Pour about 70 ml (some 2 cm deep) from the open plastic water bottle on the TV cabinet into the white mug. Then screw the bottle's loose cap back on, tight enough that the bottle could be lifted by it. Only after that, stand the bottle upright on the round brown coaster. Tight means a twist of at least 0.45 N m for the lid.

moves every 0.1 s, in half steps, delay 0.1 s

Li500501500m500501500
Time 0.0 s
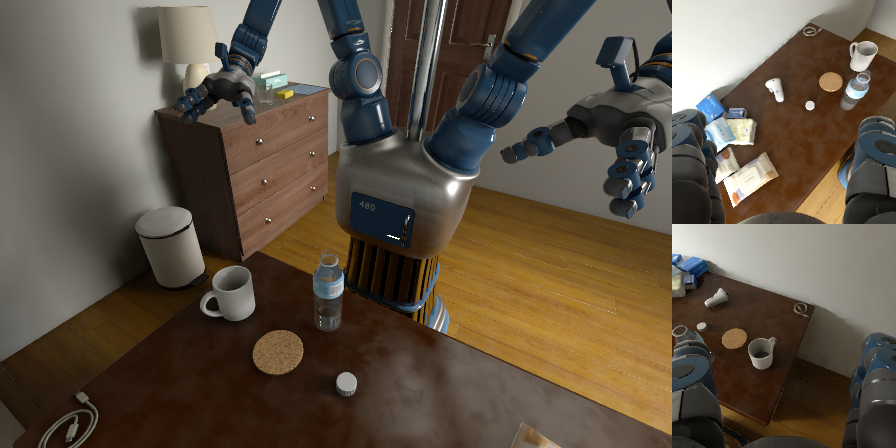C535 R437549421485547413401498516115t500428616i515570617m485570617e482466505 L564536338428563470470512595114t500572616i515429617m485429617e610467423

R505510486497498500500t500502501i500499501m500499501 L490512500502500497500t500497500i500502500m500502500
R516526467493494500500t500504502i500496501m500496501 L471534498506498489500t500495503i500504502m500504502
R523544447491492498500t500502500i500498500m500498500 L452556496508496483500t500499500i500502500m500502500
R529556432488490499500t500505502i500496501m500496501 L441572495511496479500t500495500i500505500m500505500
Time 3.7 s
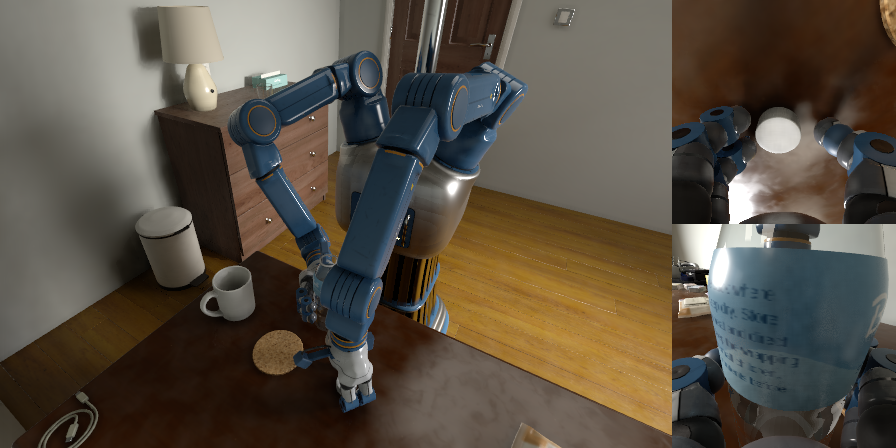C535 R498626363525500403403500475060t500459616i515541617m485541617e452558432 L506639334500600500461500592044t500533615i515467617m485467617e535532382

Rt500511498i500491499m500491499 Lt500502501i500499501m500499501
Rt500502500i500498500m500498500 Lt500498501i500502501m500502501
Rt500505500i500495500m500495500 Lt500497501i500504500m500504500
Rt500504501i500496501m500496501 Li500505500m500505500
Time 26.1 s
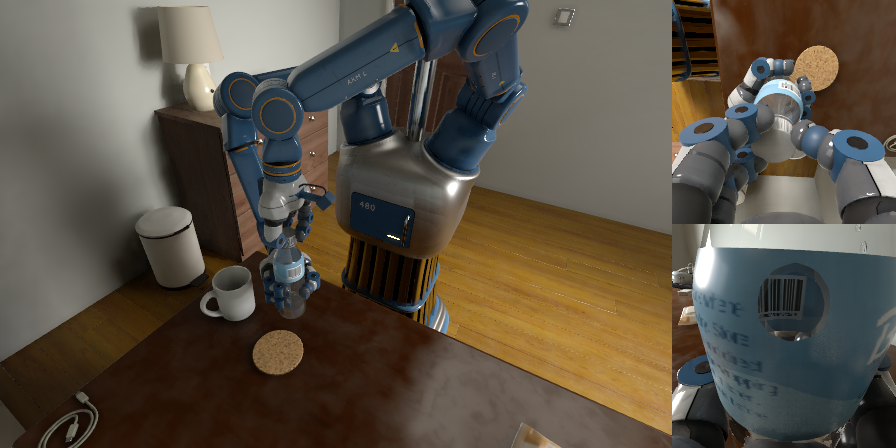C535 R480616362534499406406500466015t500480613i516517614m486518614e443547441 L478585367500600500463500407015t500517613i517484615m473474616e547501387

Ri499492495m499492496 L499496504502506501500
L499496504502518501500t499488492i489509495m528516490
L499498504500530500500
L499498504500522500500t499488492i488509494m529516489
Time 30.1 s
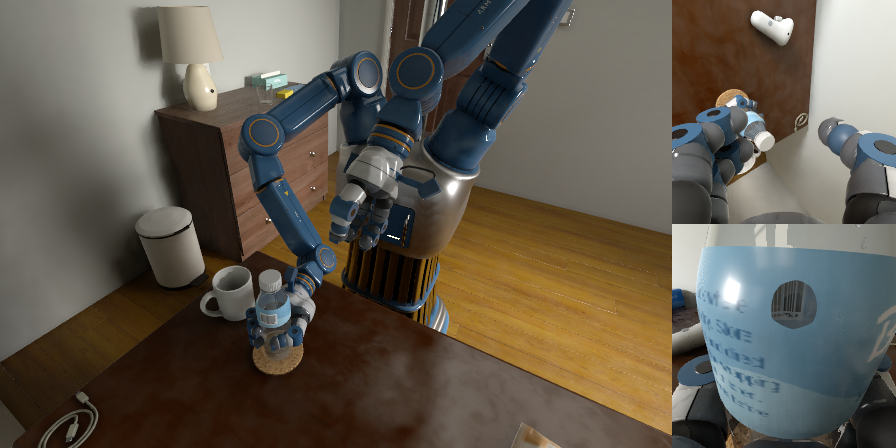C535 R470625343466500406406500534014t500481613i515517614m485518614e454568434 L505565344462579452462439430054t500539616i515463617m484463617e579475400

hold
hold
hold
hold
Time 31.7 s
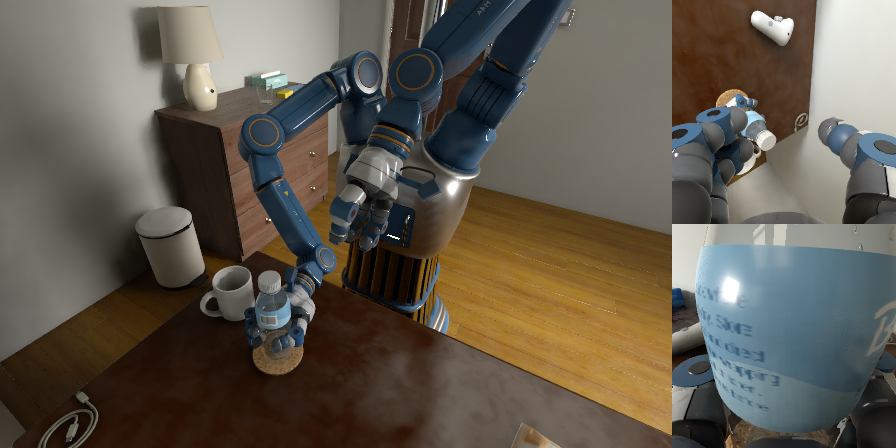C535 R470625343466500406406500534023t500476614i515521614m485521614e454568434 L505565344462579452462439430054t500539616i515463617m484463617e579475400

Rt500473500i500528501m500528501
Rt500476500i500525501m500525501
Rt500480501i500522501m500521501
Rt500486501i500515501m500515501
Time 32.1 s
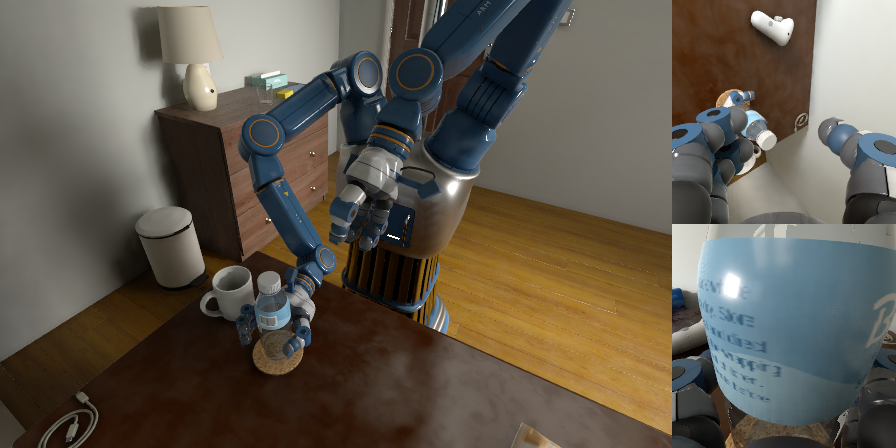C535 R470625343466500406406500534073t500451615i515546617m485546617e454568434 L505565344463579452462439430054t500539616i515463617m484463617e579475400

hold
hold
hold
hold
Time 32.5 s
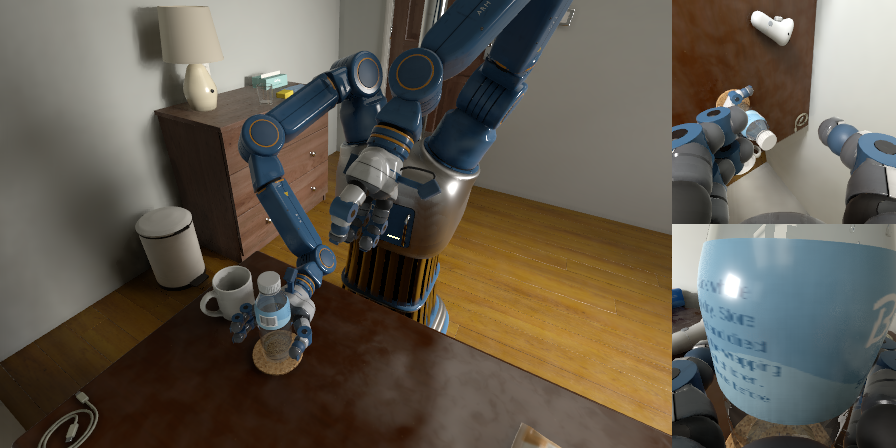C535 R470625343466500406406500534094t500441616i515557618m485558618e455568434 L505565344463579452462439430054t500539616i515463617m484463617e579475400

R504498511
R511498531
R518494552
R523490568
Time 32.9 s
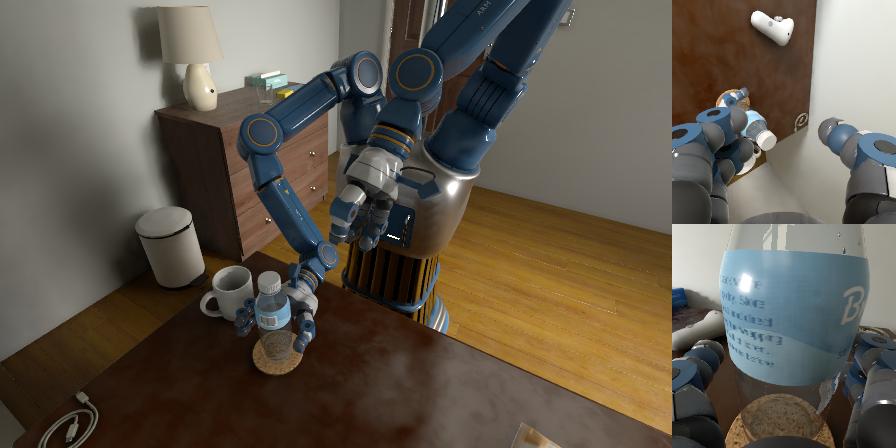C535 R472625348467500406406500533095t500440616i515558618m485558618e453568435 L505565344463579452462439430054t500539616i515463617m484463617e579475400

R524484577504500498500
R527472576514500495500
R525458569519500495500
R522448557519500495500
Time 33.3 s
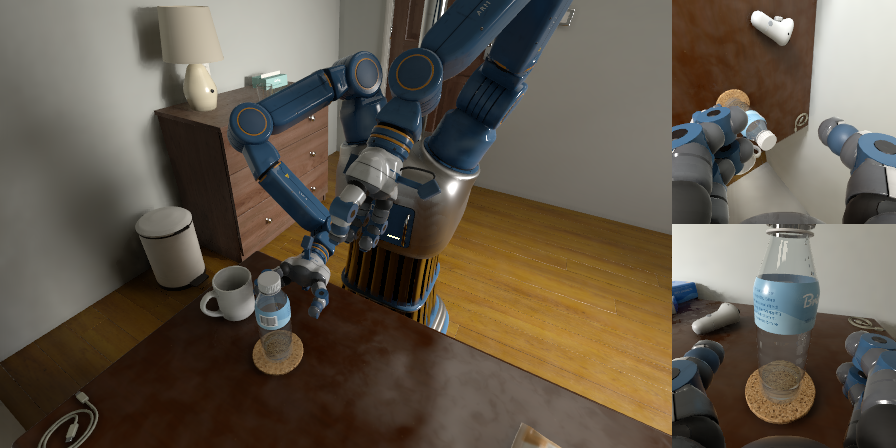C535 R478618366467509406406500533095t500440616i515558618m485558618e446560440 L505565344462579452462439430054t500539616i515463617m484463617e579475400

R516452545518500493500e475450519
R511462531514500495500e482464517
R507474518508500496500
hold
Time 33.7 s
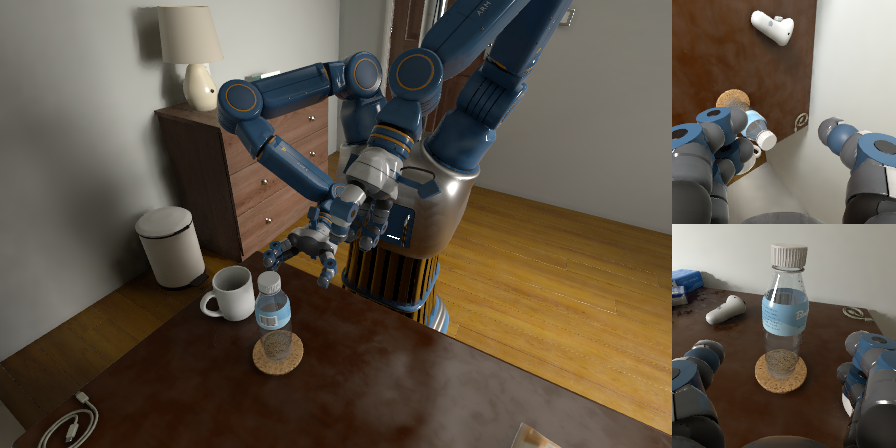C535 R481610373467520408406500533095t500440616i515558618m485558618e442552443 L505565344463579452462439430054t500539616i515463617m484463617e579475400

hold
R500500500
hold
hold
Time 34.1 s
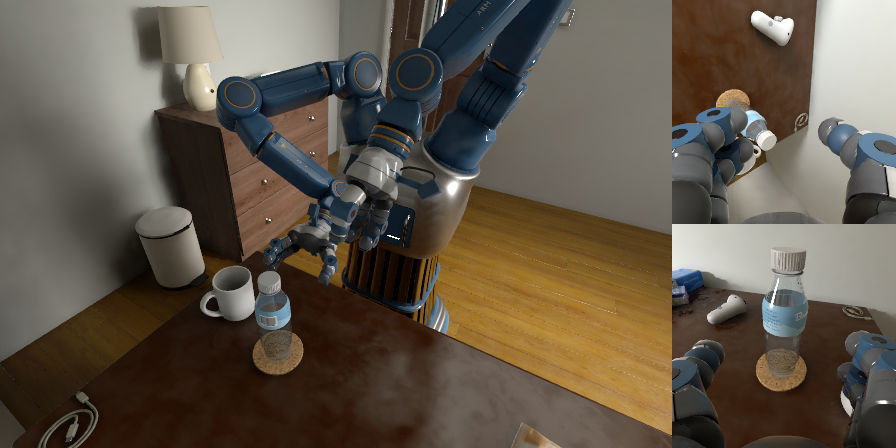C535 R481610373468521408406500533095t500440616i515558618m485558618e441551444 L505565344463579452462439430054t500539616i515463617m484463617e579475400

hold
hold
hold
hold
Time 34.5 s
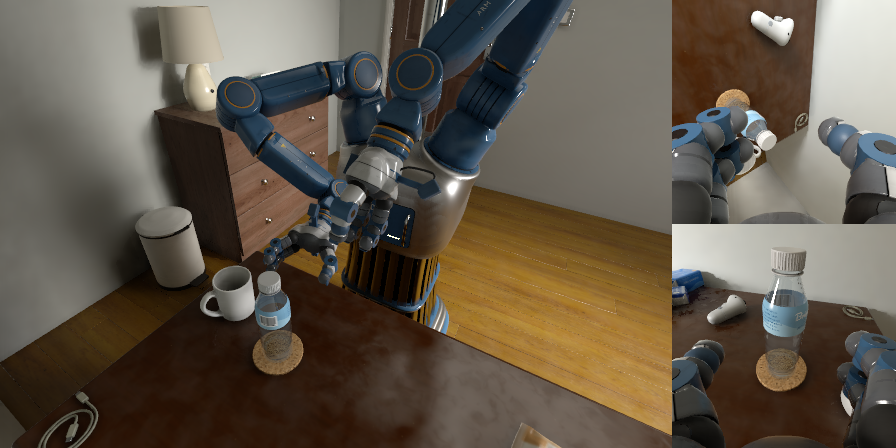C535 R481610373468521408406500533095t500440616i515558618m485558618e441551444 L505565344463579452462439430054t500539616i515463617m484463617e579475400

hold
hold
hold
hold
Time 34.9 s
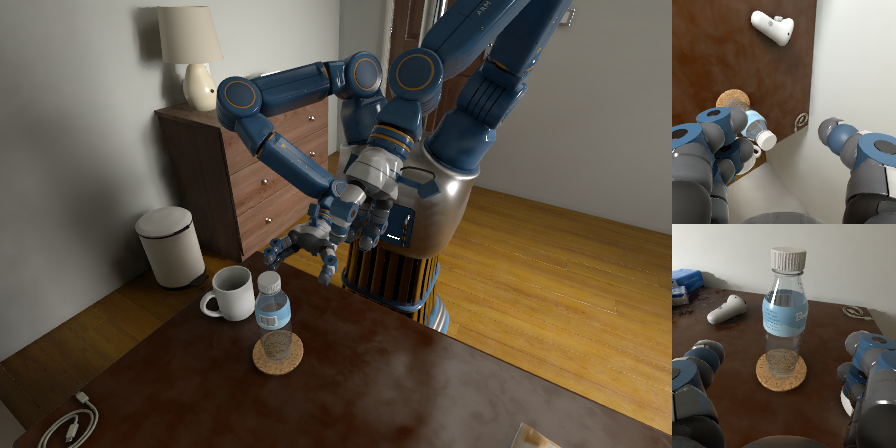C535 R481610373468521408406500533095t500440616i515558618m485558618e441551444 L505565344463579452462439430054t500539616i515463617m484463617e579475400

hold
hold
hold
hold
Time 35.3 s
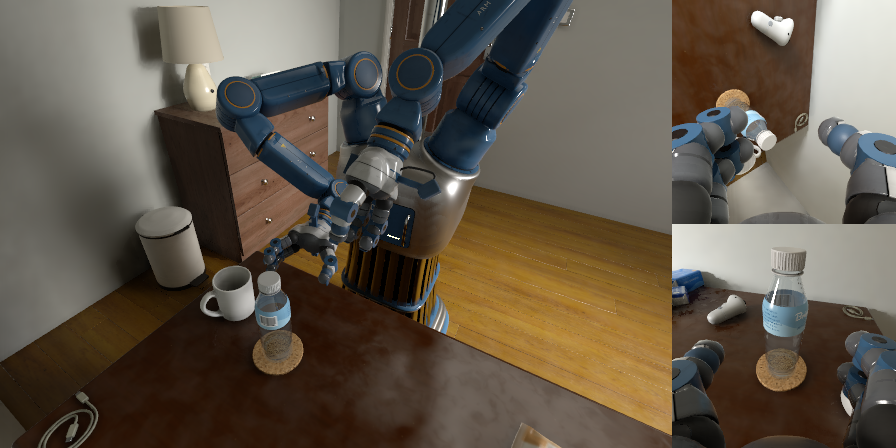C535 R481610373468521408406500533095t500440616i515558618m485558618e441551444 L505565344463579452462439430054t500539616i515463617m484463617e579475400

done
